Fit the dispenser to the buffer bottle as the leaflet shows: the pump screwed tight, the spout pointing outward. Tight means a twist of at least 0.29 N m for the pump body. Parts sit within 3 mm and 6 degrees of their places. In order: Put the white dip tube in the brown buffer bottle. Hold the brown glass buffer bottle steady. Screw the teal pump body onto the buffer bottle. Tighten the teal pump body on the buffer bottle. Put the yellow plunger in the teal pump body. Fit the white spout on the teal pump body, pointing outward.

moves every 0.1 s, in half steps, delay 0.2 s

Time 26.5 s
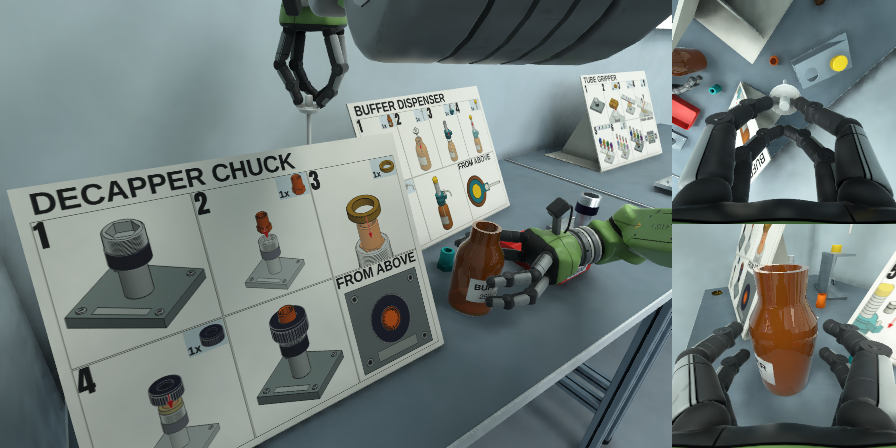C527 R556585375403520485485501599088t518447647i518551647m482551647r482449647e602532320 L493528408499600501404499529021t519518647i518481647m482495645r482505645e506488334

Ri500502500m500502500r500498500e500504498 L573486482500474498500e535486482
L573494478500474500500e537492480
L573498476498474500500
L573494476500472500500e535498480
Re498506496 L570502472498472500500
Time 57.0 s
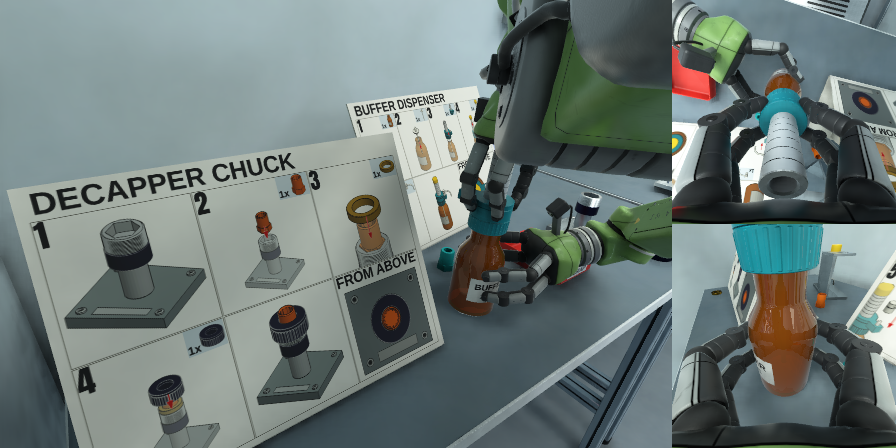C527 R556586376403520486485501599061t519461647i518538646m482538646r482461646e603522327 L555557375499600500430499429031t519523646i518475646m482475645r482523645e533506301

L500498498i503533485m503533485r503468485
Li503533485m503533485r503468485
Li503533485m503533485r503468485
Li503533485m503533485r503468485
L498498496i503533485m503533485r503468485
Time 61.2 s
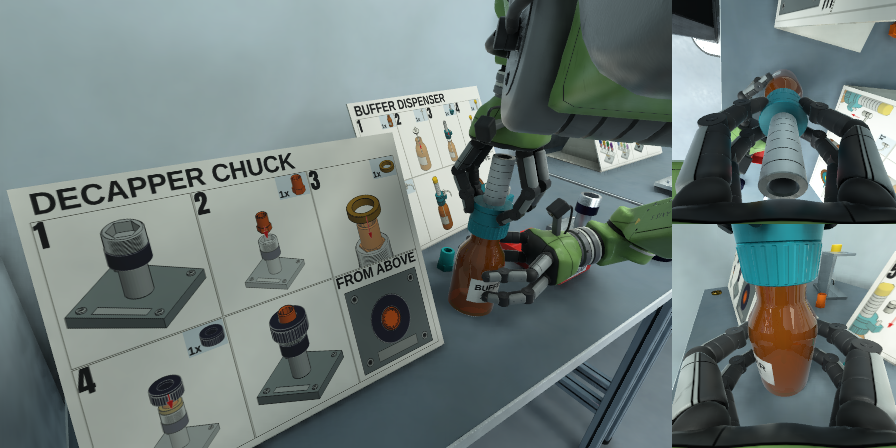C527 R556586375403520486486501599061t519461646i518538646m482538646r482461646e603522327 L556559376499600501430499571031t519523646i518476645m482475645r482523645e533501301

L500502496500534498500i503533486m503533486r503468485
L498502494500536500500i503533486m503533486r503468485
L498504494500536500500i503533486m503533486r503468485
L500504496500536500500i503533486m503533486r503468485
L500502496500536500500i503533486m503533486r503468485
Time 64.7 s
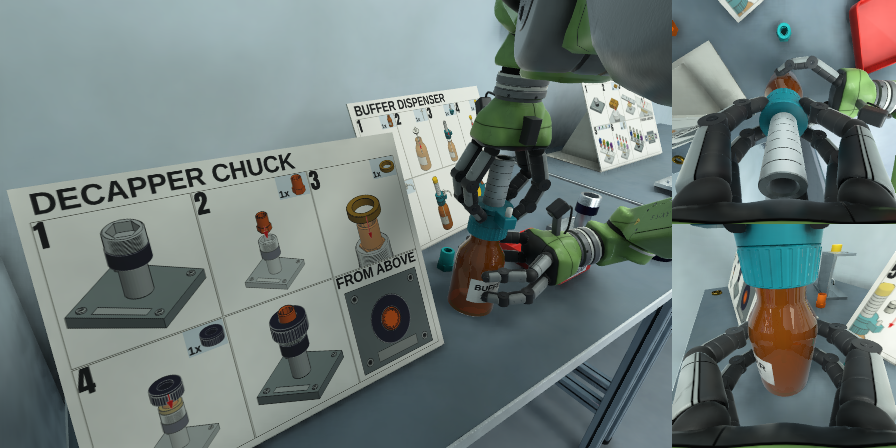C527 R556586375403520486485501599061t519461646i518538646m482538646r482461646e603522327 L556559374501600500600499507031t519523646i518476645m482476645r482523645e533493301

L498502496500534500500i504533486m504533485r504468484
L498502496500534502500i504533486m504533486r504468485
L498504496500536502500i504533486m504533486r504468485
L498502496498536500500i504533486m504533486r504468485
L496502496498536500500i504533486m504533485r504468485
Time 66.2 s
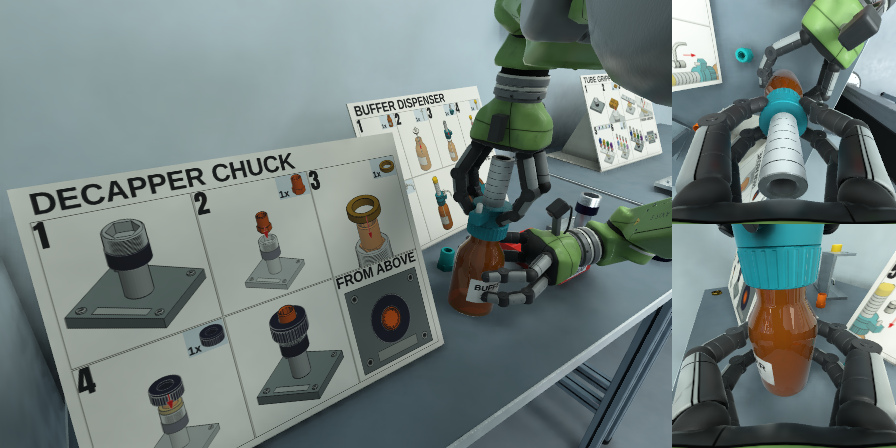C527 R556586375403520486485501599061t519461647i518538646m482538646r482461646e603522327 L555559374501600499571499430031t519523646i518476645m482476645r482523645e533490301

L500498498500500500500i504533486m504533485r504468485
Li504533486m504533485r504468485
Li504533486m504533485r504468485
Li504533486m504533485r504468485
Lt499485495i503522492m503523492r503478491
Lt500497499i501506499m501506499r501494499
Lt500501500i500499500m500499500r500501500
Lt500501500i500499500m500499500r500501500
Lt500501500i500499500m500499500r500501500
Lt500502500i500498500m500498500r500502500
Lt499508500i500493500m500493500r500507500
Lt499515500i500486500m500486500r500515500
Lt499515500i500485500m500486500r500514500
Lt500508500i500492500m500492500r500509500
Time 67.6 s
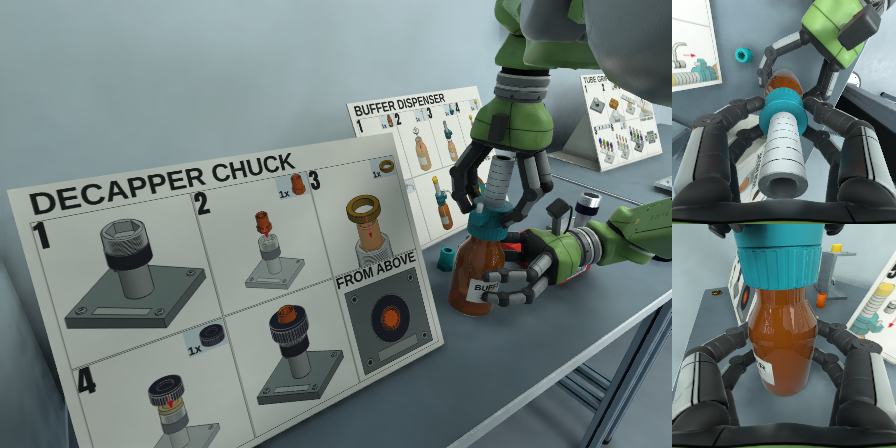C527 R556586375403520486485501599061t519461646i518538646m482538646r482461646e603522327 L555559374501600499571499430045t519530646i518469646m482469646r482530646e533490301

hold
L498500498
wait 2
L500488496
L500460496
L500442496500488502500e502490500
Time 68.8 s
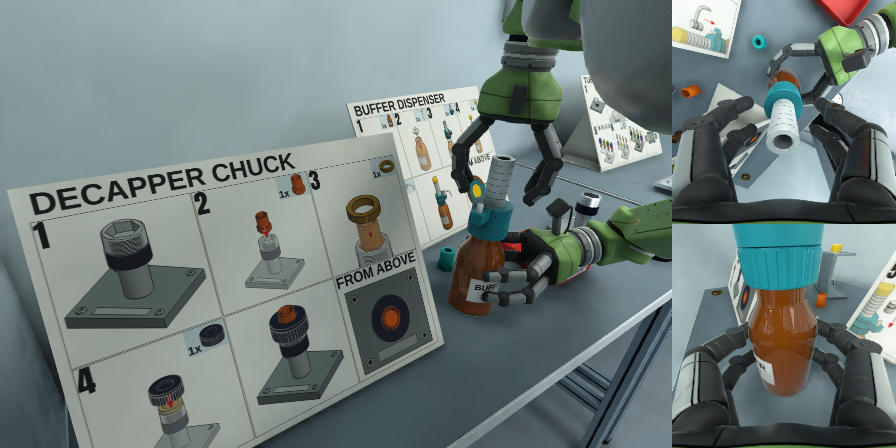C527 R556586375403520486485501599061t519461646i518538646m482538646r482461645e603523327 L555550374501600499595499468067t519541646i518458646m482459646r482541646e533490301

L498498496500390500500
L498498496500390500500
L500500498500390500500
L500500498500390500500
L498498498500390500500e500508500
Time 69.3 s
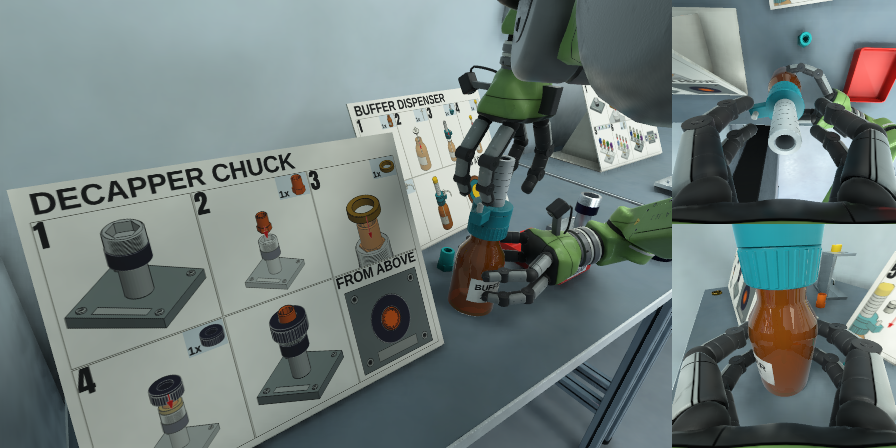C527 R556586375403520486485501599061t519461646i518538646m482538646r482461645e603523327 L556551374501600500578499563067t519541646i518458646m482459646r482541646e533495302

L498498496500390500500
L500500496500390500500
L500502496500388500500
Ri501462489m501462489r501538487 L498500498500390500500
Ri501462488m501463489r501538487 L498498498500390500500
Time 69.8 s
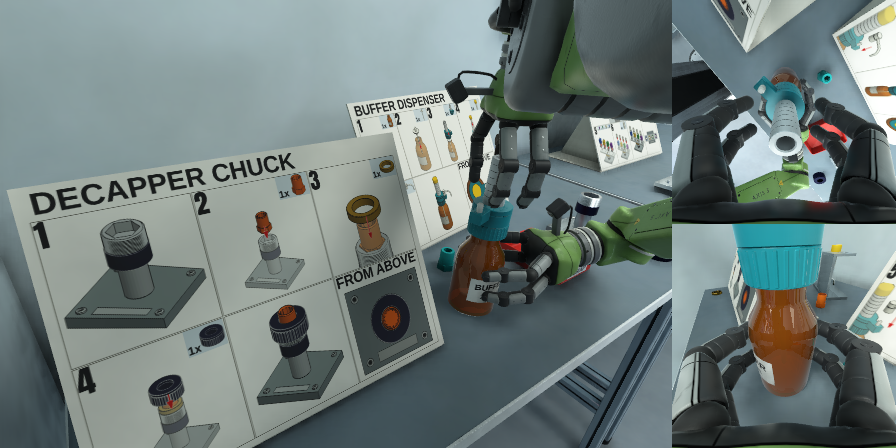C527 R556586375403520486485501599061t519461646i518538646m482538646r482461645e603523327 L557551375501600501478499598067t519541646i518458646m482459646r482541646e533500302

Ri501462488m501463489r501538487 L498498498500390500500
Ri501462489m501463489r501538487 L500500496500390500500
Ri501462489m501463489r501538487 L500500498500390500500
Ri501462489m501463489r501538487 L500498498500390500500
Ri501462488m501463489r501538487 L498498498500390500500
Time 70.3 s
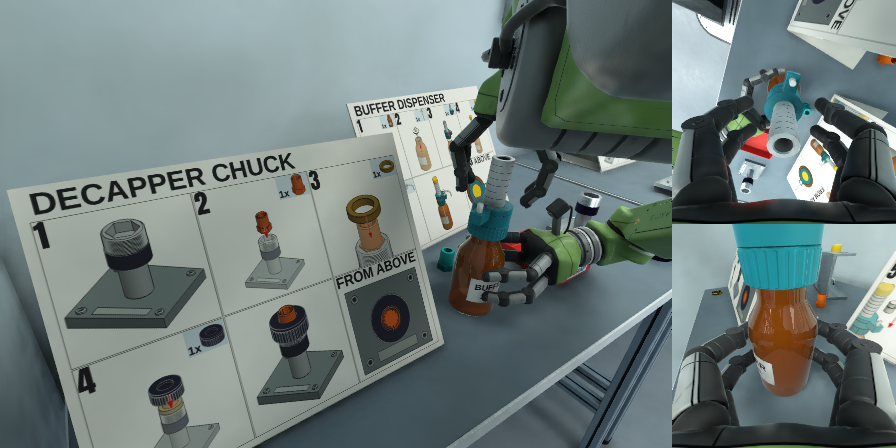C527 R556586375403520486485501599061t519461646i518538646m482538646r482461645e603523327 L556551376500600501410499543067t519541646i518458646m482459646r482541646e534504302

Ri501462488m501463489r501538487 L498498498500390500500
Ri501462489m501463489r501538487 L500500496500390500500
Ri501462489m501463489r501538487 L500500496500390500500e502506502
Ri501462488m501463489r501538487 L500500496500388500500
Ri501462488m501463489r501538487 L498500496500390500500
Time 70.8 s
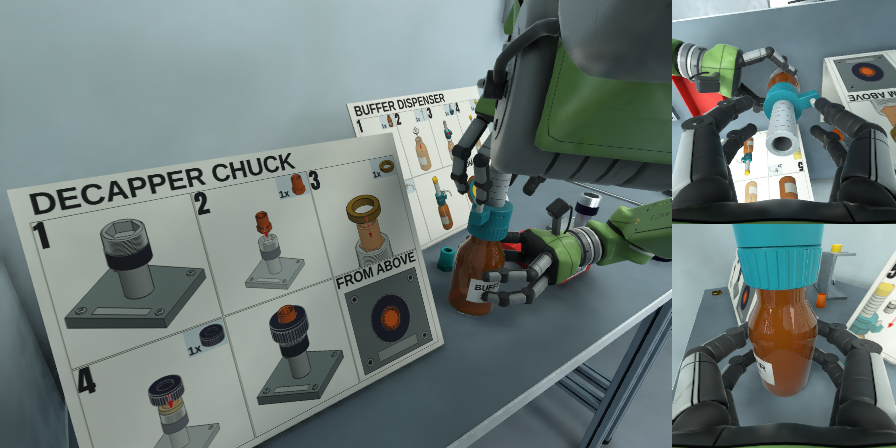C527 R556586375403520486485501599061t519461646i518538646m482538646r482461645e603523327 L555551376499600500415499447067t519541646i518458646m482459646r482541646e534508304

Ri501462488m501463489r501538487 L500498498500390500500
Ri501462489m501463489r501538487 L500498498500390500500
Ri501462489m501462489r501538487 L500498498500390500500
Ri501462488m501463489r501538487 L500500498500390500500
Ri501462488m501463489r501538487 L500506498502404500500
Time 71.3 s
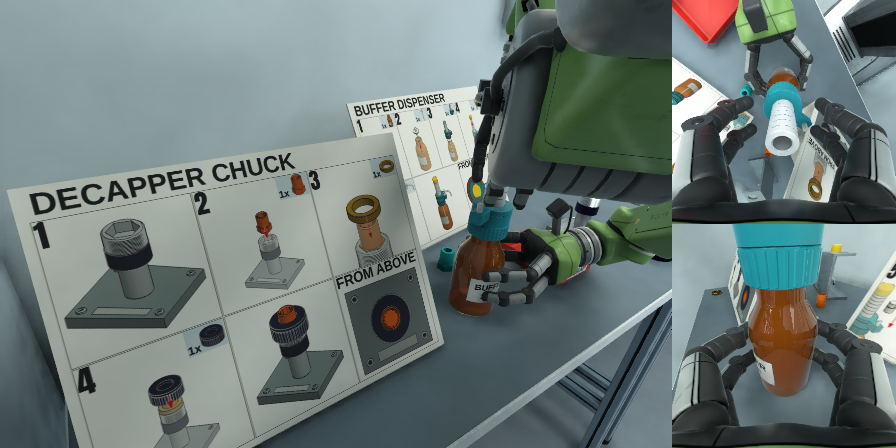C527 R556586375403520486485501599061t519461646i518538646m482538646r482461645e603522327 L555551375499600499500499400067t519541646i518458646m482459646r482541646e535511305

Ri501462488m501463489r501538487 L500528498502444500500
Ri501462489m501463489r501538487 L500544496500480500500
Ri501462489m501462489r501538487 L500540498
Ri501462488m501463489r501538487 L498526498
Ri501462488m501463489r501538487 L498512498
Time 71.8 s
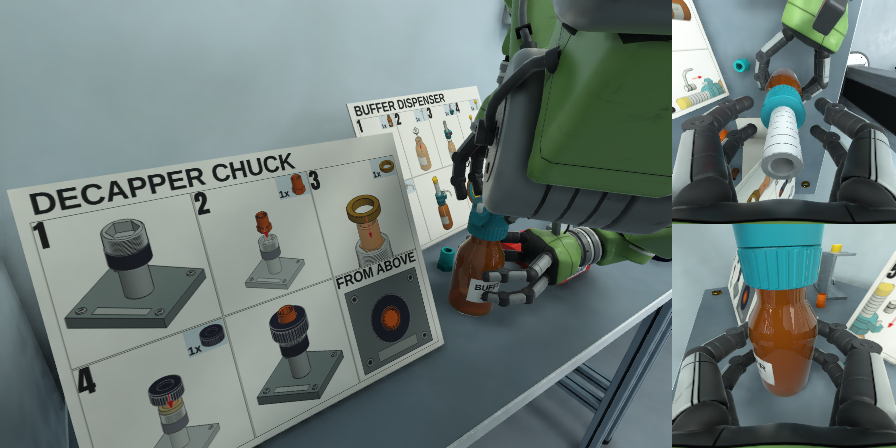C527 R556586375403520486485501599061t519461646i518538646m482538646r482461645e603522327 L555557374500600498553499415067t519541646i518458646m482459646r482541646e535515305

Ri501462488m501463489r501538487
Ri501462489m501463489r501538487
Ri501462489m501462489r501538487
Ri501462488m501462489r501538487
Ri501462488m501463489r501538487
Ri501462488m501463489r501538487
Ri501462489m501463489r501538487 L498498498
Ri501462488m501463489r501538487
Ri501462488m501462489r501538487
Ri501462488m501462489r501538487
Ri501462489m501463489r501538487 Lt500499500i500501500m500501500r500499500
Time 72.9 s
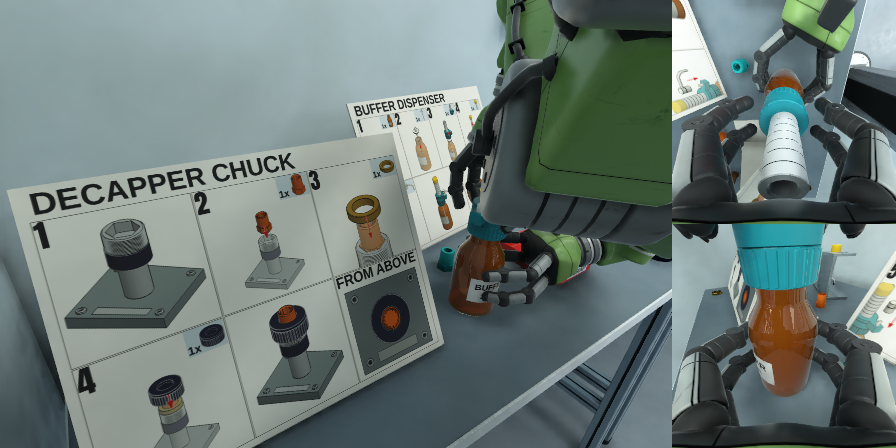C527 R556586375403520486485501599061t519461646i518538646m482538646r482461645e603522327 L555560374500600498552499415067t519541646i518458646m482459646r482541646e534517304

Ri501462489m501463489r501538487 Lt500495500i500505500m500505500r500495500
Ri501462488m501463489r501538487
Ri501462488m501462489r501538487 Lt500495500i500505500m500505500r500495500
Ri501462488m501462489r501538487 Lt500495500i500505500m500505500r500495500
Ri501462488m501463489r501538487 Li500505500m500505500r500495500
Ri501462489m501463489r501538487 Lt500496500i500505500m500505500r500496500
Ri501462488m501463489r501538487 Lt500496500i500505500m500505500r500496500
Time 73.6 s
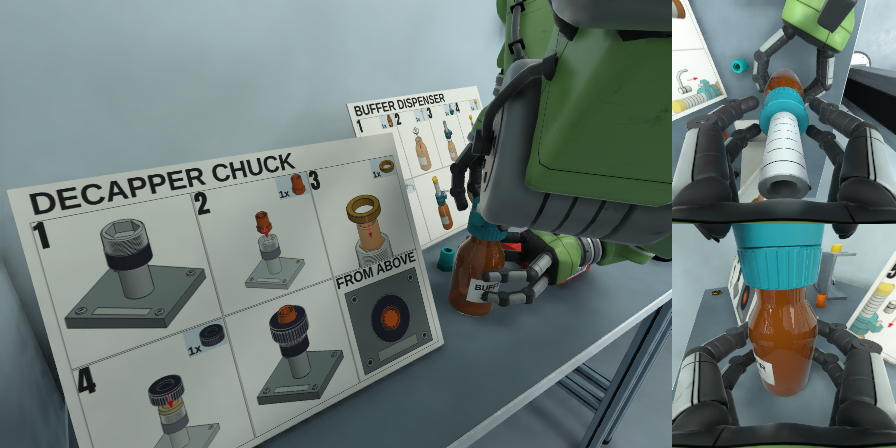C527 R556586375403520486485501599061t519461646i518538646m482538646r482461645e603522327 L555560374500600498552499415053t519534646i518465646m482465646r482535646e534517304

Ri501462488m501462489r501538487 Lt500496500i500504500m500504500r500496500
Ri501462488m501462489r501538487 Lt500496500i500504500m500504500r500496500
Ri501462488m501463489r501538487 Lt500496500i500504500m500504500r500496500
Ri501462488m501463489r501538487 Lt500501500i500504500m500504500r500496500
Ri501462488m501463489r501538487 Li500499500m500499500r500496500
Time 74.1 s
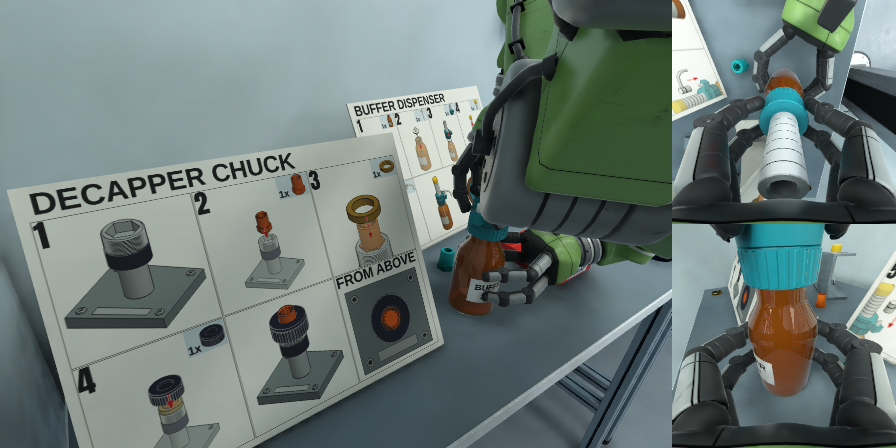C527 R556586375403520486485501599061t519461646i518538646m482538646r482461645e603522327 L555560374500600498552499415041t519529646i518471646m482472646r482528646e534517304

Ri501462488m501463489r501538487 Lt500499500i500501500m500501500r500499500
Ri501462488m501463489r501538487 Lt500488497i500516496m500515496r500485496
Ri501462488m501463489r501538487 Lt500479494i500529490m500529490r500472490
Ri501462488m501462489r501538487 Lt500474490i500536484m500535484r500465484
Ri501462488m501463489r501538487 Lm500533485
Ri501462488m501463489r501538487 Lr500467485
Ri501462488m501463489r501538487
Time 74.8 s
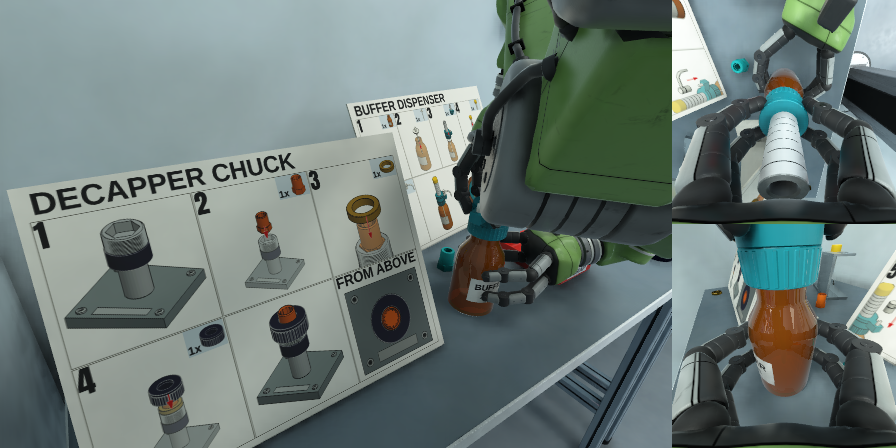C527 R556586375403520486485501599061t519461646i518538646m482538646r482461645e603522327 L555560374500600498552499415036t519526646i518473646m482476646r482524646e534517304

Ri501462488m501463489r501538487 L500498498500508500500t499477491
Ri501462488m501463489r501538487 L500500498500520500500
Ri501462488m501462489r501538487 L500502498500528500500
Ri501462489m501462489r501538487 L500502498500528500500
Ri501462489m501462489r501538487 L500504498500528500500
Ri501462489m501462489r501538487 L500504496500530500500
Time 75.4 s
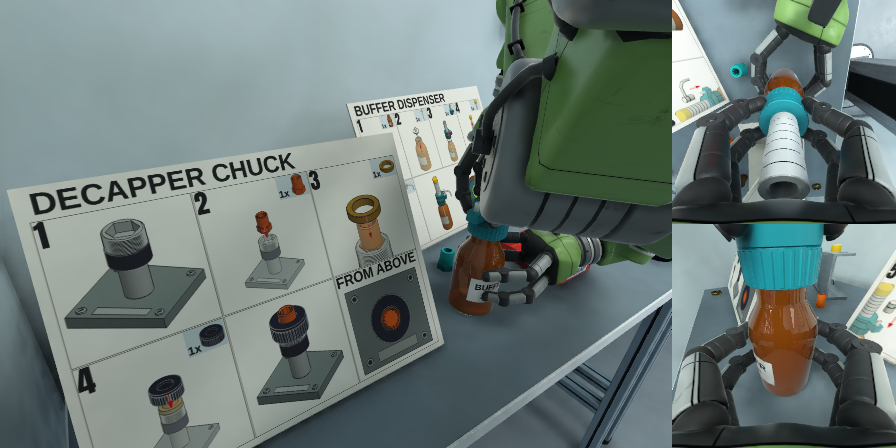C527 R556586375403520486486501599061t519461646i518538646m482538646r482461645e603522327 L554560375500600498542499409036t519526646i518474646m482476646r482524646e534516304

Ri501462489m501462489r501538487 L500502496500530500500
Ri501462489m501462489r501538487 L500502496500528500500
Ri501462489m501462489r501538487 L500502496500528500500
Ri501462488m501462489r501538487 L500504496500530500500
Ri501462488m501462489r501538487 L500502496500530500500
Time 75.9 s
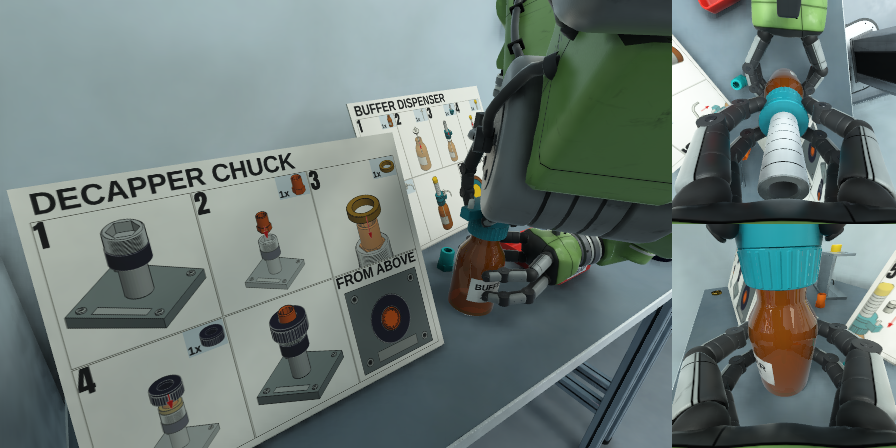C527 R556586376403520486486501599061t519461646i518538646m482538646r482461645e603522327 L554560375499600499517499402036t519526646i518474646m482476646r482524646e534516304

Ri501462489m501462489r501538487 L500502496500528500500
Ri501462489m501462489r501538487 L500504496500528500500
Ri501462489m502463489r501538487 L500504496500530500500
Ri501462489m502462489r501538487 L500502496500530500500
Ri502462489m502462489r501538487 L500502496500528500500
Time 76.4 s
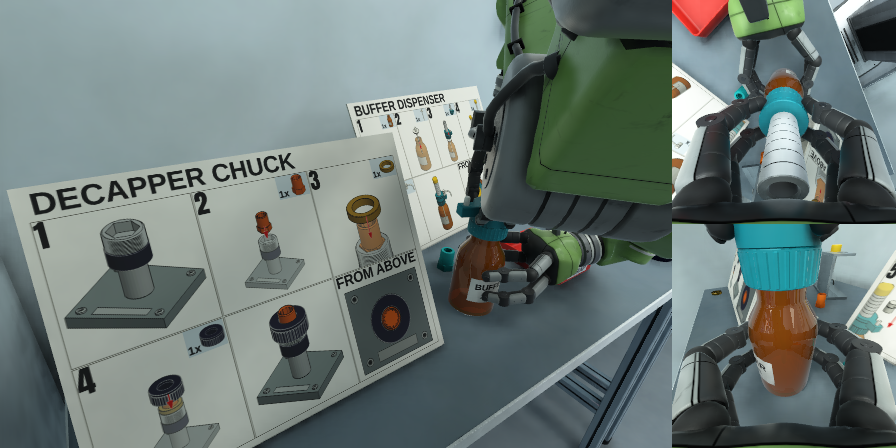C527 R556586375403520486486501599061t519461646i518538646m482538646r482461645e603522327 L554560375499600499489499401036t519526646i518474646m482476646r482524646e534516304

Ri502462489m502462489r501538487 L500502496500528500500
Ri502462489m502462489r501538487 L500504496500530500500
Ri502462488m502462489r501538487 L500504496500530500500
Ri502462489m502462489r501538487 L500502494500528500500
Ri502462489m502462489r501538487 L500502494500528500500
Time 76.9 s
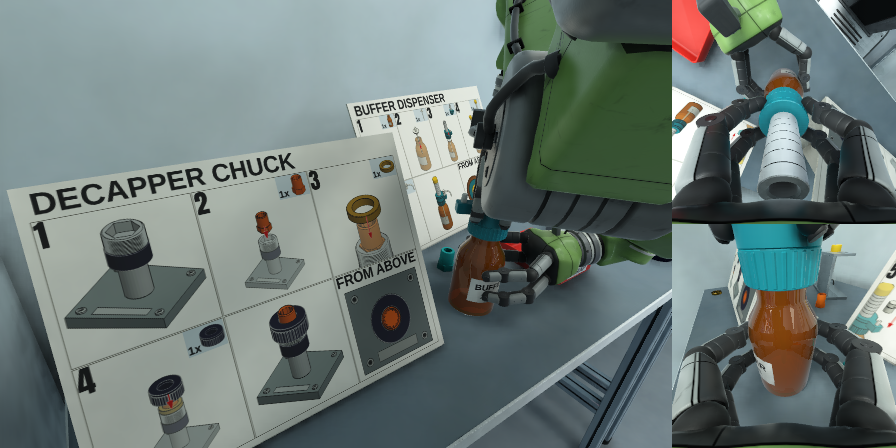C527 R556586375403520486486501599061t519461646i518538646m482538646r482461645e603522327 L554560376499600499466499406036t519526646i518474646m482476646r482524646e534515303

Ri502462488m502463489r501538487 L500504496500530500500
Ri502462488m502462489r501538487 L500504496500530500500
Ri502462488m502462489r501538487 L500502496500528500500i501535485m501532486r501467485
Ri502462489m502463489r501538487 L500502496500528500500
Ri502462489m502463489r501538487 L500504496500530500500
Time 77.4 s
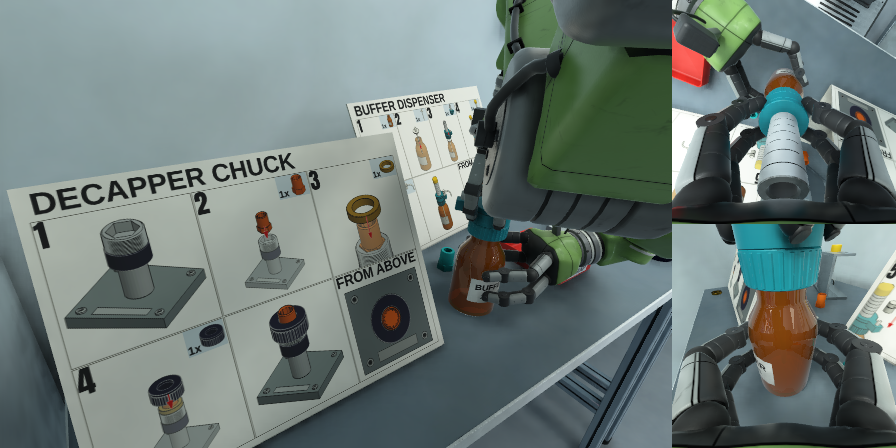C527 R556586375403520486486501599061t518461646i518538646m482538646r482461645e603522327 L555560376499600500442499418036t519526646i518474646m482476646r482524646e534515303

Ri502462488m502463489r501538487 L500504496500530500500
Ri502462488m502462489r501538487 L500502494498528500500i501535485m501532486r501467485
Ri502462488m502462489r501538487 L498502494498528500500i501535484m501532486r501467485
Ri502463489m502463489r501538487 L498504496500530500500i501535485m501532486r501467485
Ri502463489m502463489r501538487 L498504496500530500500i501535485m501532486r501467485
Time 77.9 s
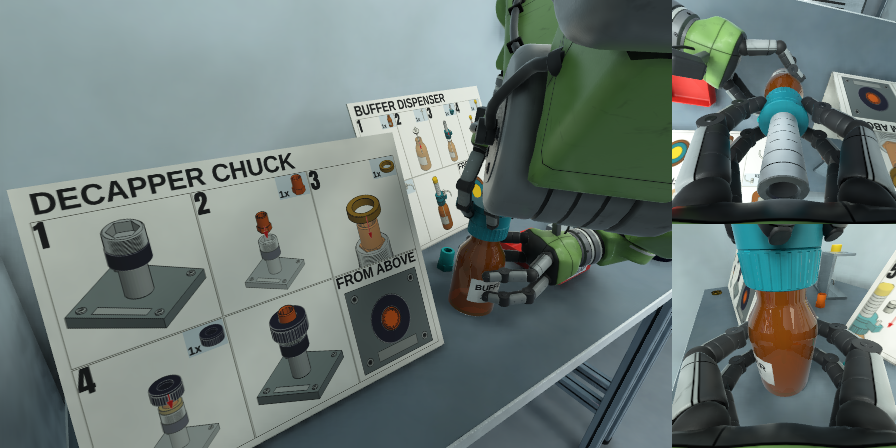C527 R556586375403520486485501599061t518461646i518538646m482538646r482461645e603522327 L555560376499600500422499438036t519526646i518474646m482476646r482524646e534514303

Ri502462488m502463489r501538487 L500504494500528500500i501535485m501532486r501468485
Ri502462488m502462489r501538487 L500504494500528500500i501535485m501532486r501467485
Ri502462488m502463489r502538487 L498504494500528500500i502535485m502532486r502467485
Ri502463489m502463489r502538487 L498504496498530500500i502535485m502532486r502468486
Ri502463488m502463489r502538487 L498504496498530500500i502535485m502532486r502468485
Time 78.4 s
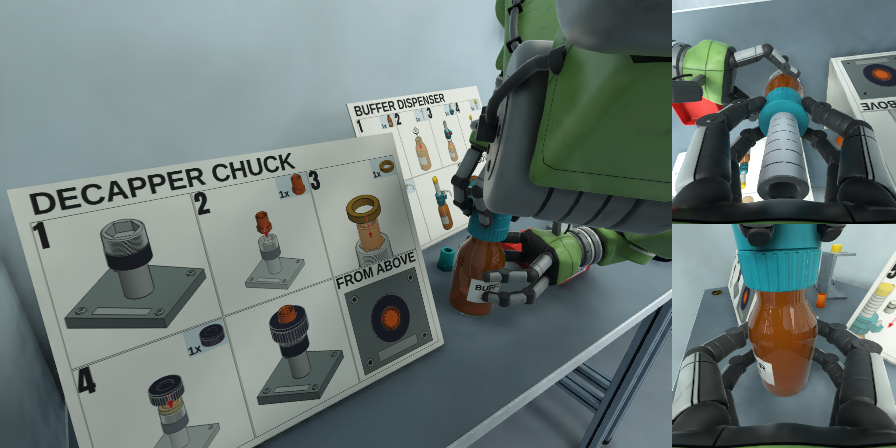C527 R556586375403520486485501599061t518461646i518538646m482538646r482461645e603522327 L555560376499600501409499458036t519526646i518474646m482476646r482524645e534514303

Ri502462488m502463489r502538487 L498504494500528500500i502535485m502532486r502468485
Ri502462488m502463489r502538487 L498504494500528500500i502535485m502532486r502468485
Ri502463488m502463489r502538487 L498504494500528500500i502535485m502532486r502468486
Ri502463488m502463489r502538487 L498504494500530500500i502535485m502532486r502468486
Ri502463488m502463489r502538487 L498504496500530500500i502535485m502532486r502468486
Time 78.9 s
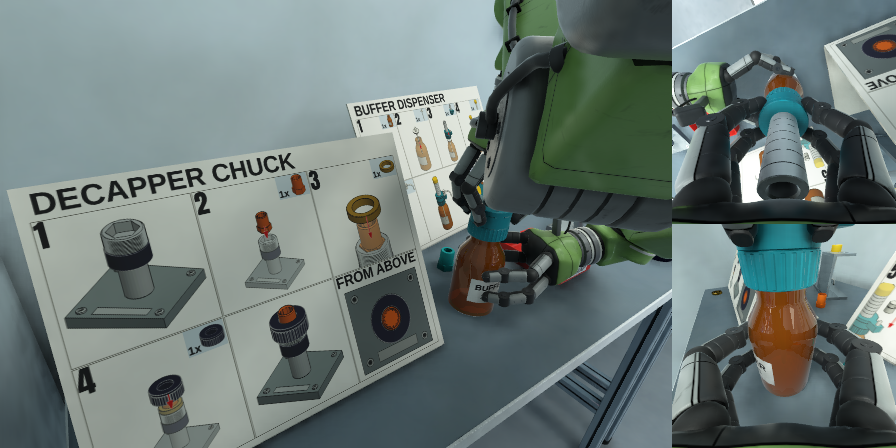C527 R556586375403520486485501599061t518461646i518538646m482538646r482461645e603522327 L555560376499600501402499483036t519526646i518474646m482476646r482524645e534514303

Ri502463489m502463489r502538487 L500504496498528500500t498477491i502535485m502532486r502468486
Ri502462489m502463489r502538487 L498504496498528500500i502535485m502532486r502468486
Ri502462489m502463489r502538487 L498504494500528500500i502535485m502532486r502468486
Ri502462488m502463489r502538487 L498504494500530500500i502535485m502532486r502468486
Ri502463488m502463489r502538487 L498504494500530500500i502535485m502532486r502468486
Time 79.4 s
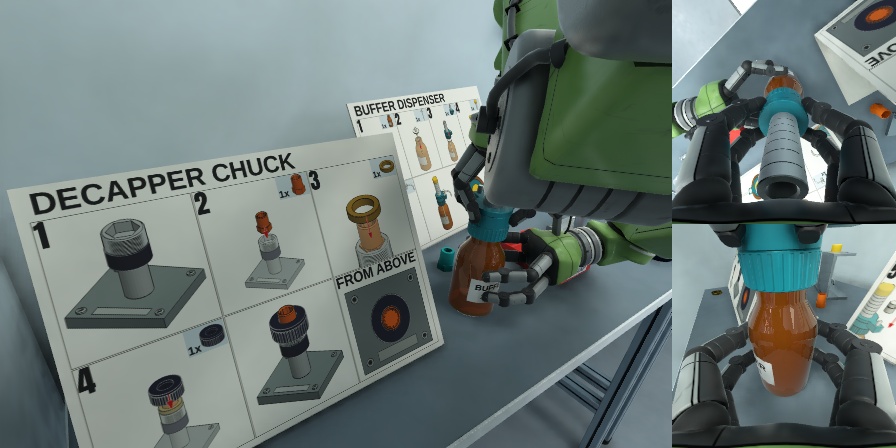C527 R556586375403520486485501599061t518461646i518538646m482538646r482461645e603522327 L556560376500600501400499509036t519526646i518474646m482476646r482524645e534513303

Ri502463488m502463489r502538487 L498504496500528500500i502535485m502532486r502468486
Ri502463489m502463489r502538487 L498504496500528502500i502535484m502532486r502468486
Ri502462489m502463489r502538487 L498504494500528502500i502535485m502532486r502468486
Ri502462488m502463489r502538487 L498504494500528500500i502535485m502532486r502468486
Ri502463488m502463489r502538487 L498504496498530500500i502535485m502532486r502468486
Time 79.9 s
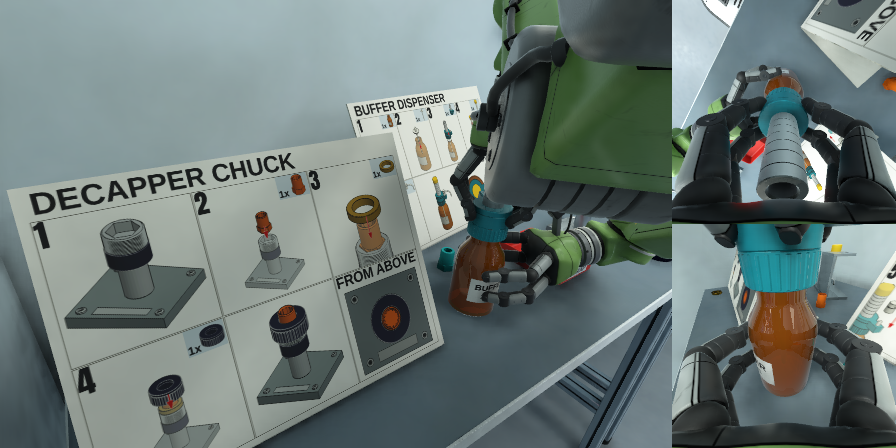C527 R556586375403520486485501599061t518461646i518538646m482538646r482461645e603522327 L556560376499600501406499534036t519526646i518474646m482476646r482524645e534512302

Ri502463488m502463489r502538487 L498504496498530500500i502535485m502532486r502468486
Ri502462489m502463489r502538487 L498504496500528500500i502535485m502532486r502468486
Ri502462489m502463489r502538487 L498504494500528500500i502535485m502532486r502468486
Ri502462488m502463489r502538487 L498504494500528500500i502535485m502532486r502468486
Ri502463488m502463489r502538487 L498504496500530500500i502535484m502532486r502468486
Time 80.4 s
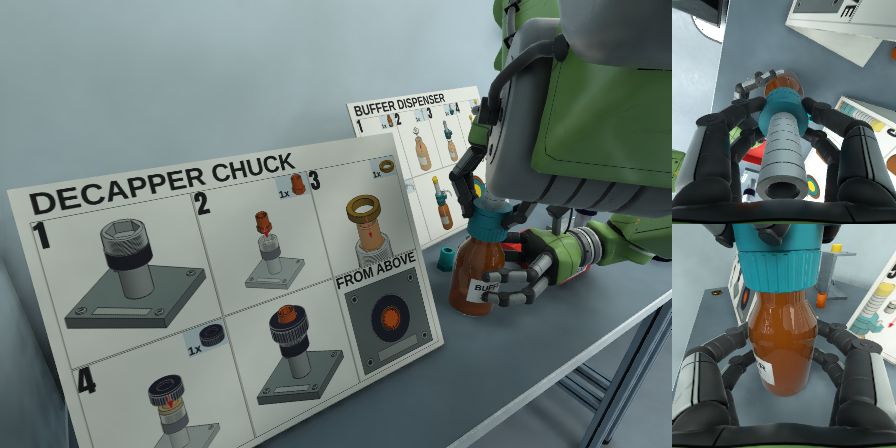C527 R556586375403520486485501599061t518461646i518538646m482538646r482461645e603522327 L556560376500600501420499559036t519526646i518474646m482476646r482524645e534512302

Ri502463488m502463489r502538487 L496504496500530500500i502535484m502532486r502468486
Ri502462489m502463489r502538487 L496504496500528500500i502535485m502532486r502468486
Ri502462489m502463489r502538487 L498504496500520502500i502535485m502532486r502468486
Ri502462488m502463489r502538487 Li502535485m502532486r502468486
Ri502462488m502463489r502538487 Li502535485m502532486r502468486
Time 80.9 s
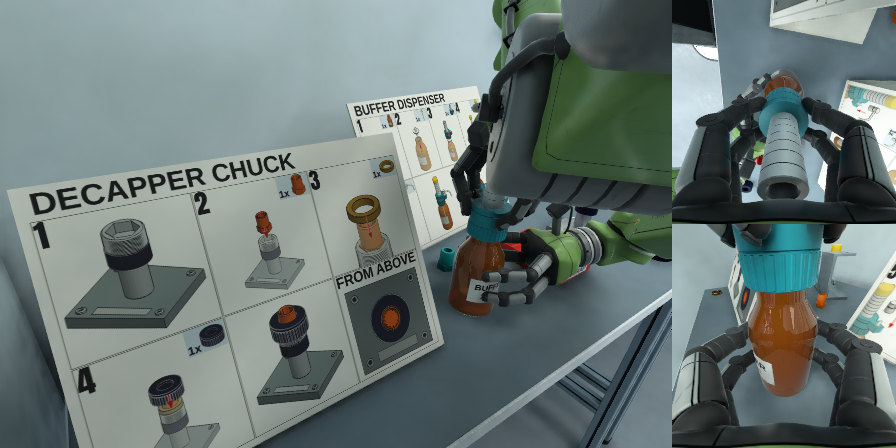C527 R556586375403520486485501599061t518461646i518538646m482538646r482461645e603522327 L556560376500600502437499578036t519526646i518474646m482476646r482524645e534511302

Ri502462488m502463489r502538487 Li502535485m502532486r502468486
Ri502462489m502463489r502538487 Li502535485m502532486r502468486
Ri502462489m502463489r502538487 L496504494498508500500i502535485m502532486r502468486
Ri502462488m502463489r502538487 L496504494498520500500i502535485m502532486r502468486
Ri502463488m502463489r502538487 L496504496500526500500i502535484m502532486r502468486
Ri502463488m502463489r502538487 L498504496500528500500i502535484m502532486r502468486
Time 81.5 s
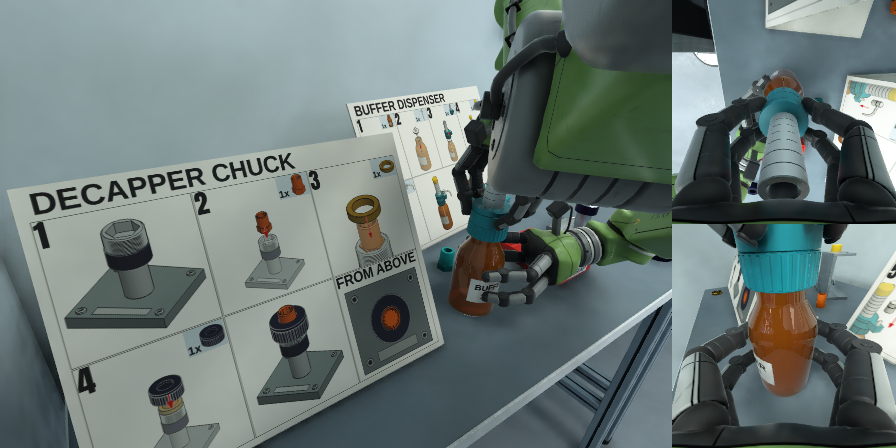C527 R556586375403520486485501599061t518461646i518538646m482538646r482461645e603522327 L557560376500600501441499581036t519526646i518474646m482476646r482524645e534511302

Ri502462488m502463489r502538487 L498504496500530500500i502535485m502532486r502468486
Ri502462489m502463489r502538487 L496504496500530500500i502535485m502532486r502468486
Ri502462489m502463489r502538487 L496504496500528500500i502535485m502532486r502468486
Ri502462488m502463489r502538487 L496504496500528500500i502535485m502532486r502468486
Ri502462488m502462489r502538487 L498504496500530502500i502535485m502532486r502468486
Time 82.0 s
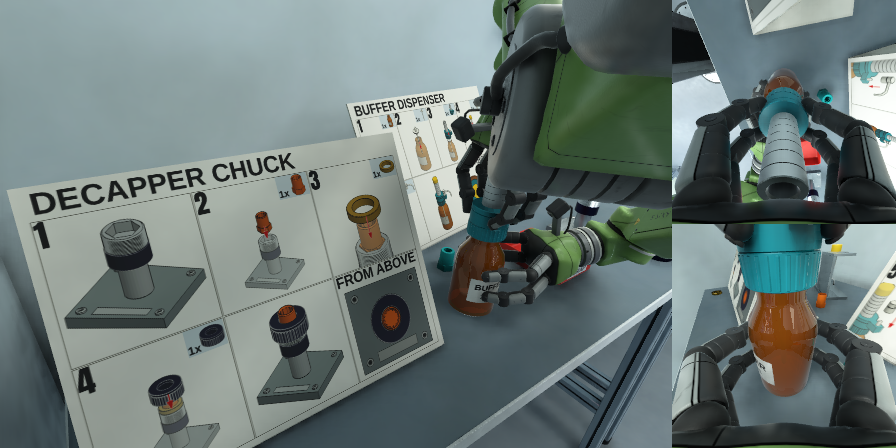C527 R556586375403520486485501599061t518461646i518538646m482538646r482461645e603522327 L557560376501600501463499593036t519526646i518474646m482476646r482524645e533510302

Ri502462488m502462489r502538487 L498504496500528502500i502535484m502532486r502468486
Ri502462488m502463489r502538487 L498504496500528500500i502535484m502532486r502468486
Ri502462488m502463489r502538487 L496504496500528500500i502535484m502532486r502468486
Ri502462488m502463489r502538487 L496504496500530500500i502535485m502532486r502468486
Ri502462488m502463489r502538487 L496504496500530500500i502535485m502532486r502468486
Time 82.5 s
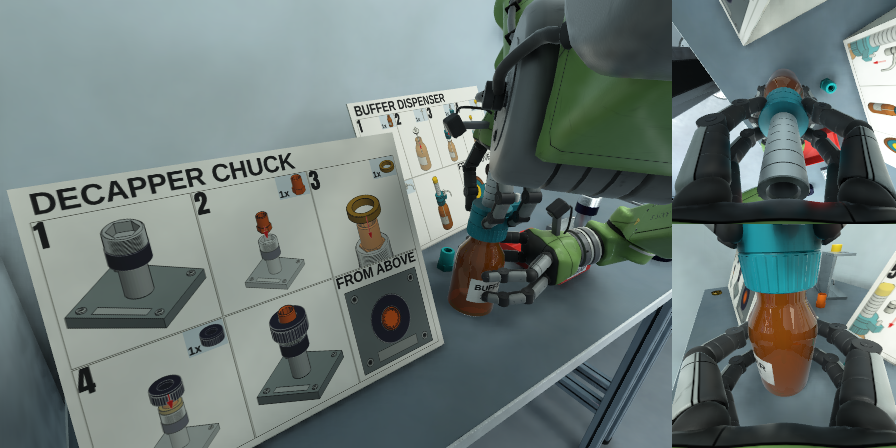C527 R556586375403520486485501599061t518461646i518538646m482538646r482461645e603522327 L557560375501600501488499599036t519526646i518474646m482476646r482524645e533509302

Ri502462488m502462489r502538487 L496504496500528500500i502535485m502532486r502468486
Ri502462488m502462489r502538487 L496504496500528502500i502535485m502532486r502468486
Ri502462488m502463489r502538487 L496504496500528502500i502535485m502532486r502468486
Ri502462488m502463489r502538487 L498504496500530500500i502535485m502532486r502468486
Ri502462488m502462489r502538487 L496504496498530500500i502535484m502532486r502468486
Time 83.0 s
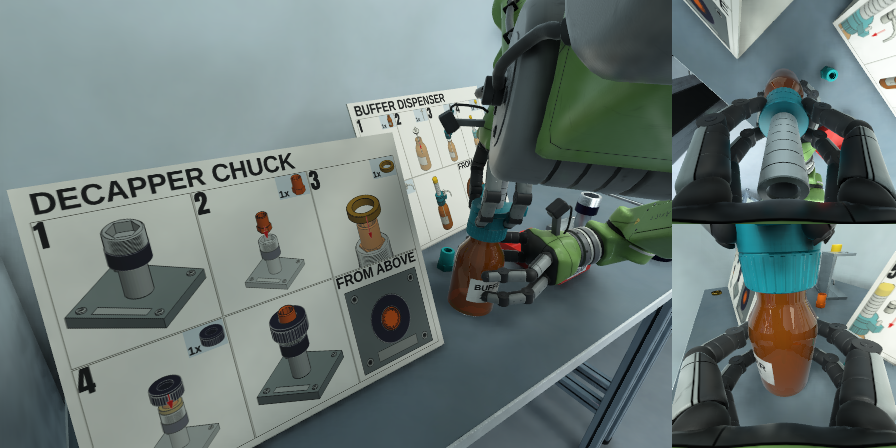C527 R556586375403520486485501599061t518461646i518538646m482538646r482461645e603522327 L557560375501600501514499599036t519526646i518474646m482476646r482524645e533509302

Ri502462488m502462489r502538487 L496504498498528500500i502535485m502532486r502468486
Ri502462488m502462489r502538487 L496504498500528500500i502535484m502532486r502468486
Ri502462488m502462489r502538487 L498504496500528502500i502535485m502532486r502468486
Ri502462488m502463489r502538487 L498504496500530502500i502535485m502532486r502468486
Ri502462489m502462489r502538487 L496504498500530500500i502535485m502532486r502468486
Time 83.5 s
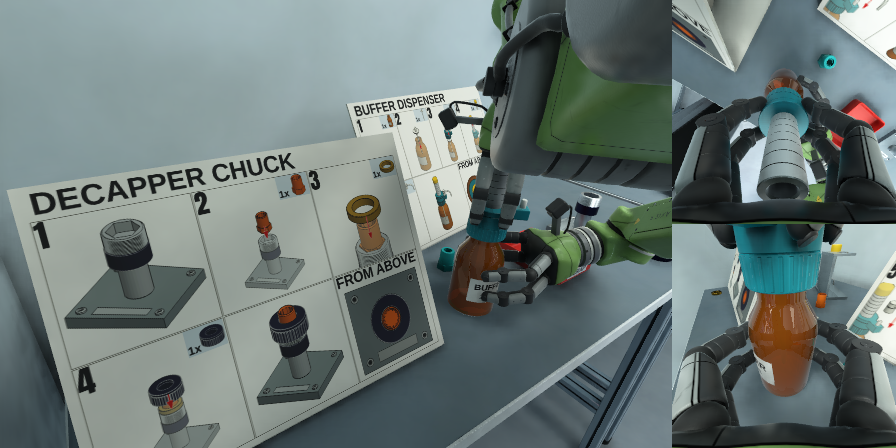C527 R556586375403520486486501599061t519461646i518538646m482538646r482461645e603522327 L557561375502600500539499592036t519526646i518474646m482476646r482524645e533508302

Ri502462489m502462489r502538487 L496502498500528500500i502535485m502532486r502468486
Ri502462489m502462489r502538487 L496504496500528500500i502535485m502532486r502468486
Ri502462488m502462489r502538487 L498504496500528500500i502535485m502532486r502468486
Ri502462488m502462489r502538487 L496504498500530500500i502535485m502532486r502468486
Ri502462489m502462489r502538487 L496502498500530502500i502535485m502532486r502468486
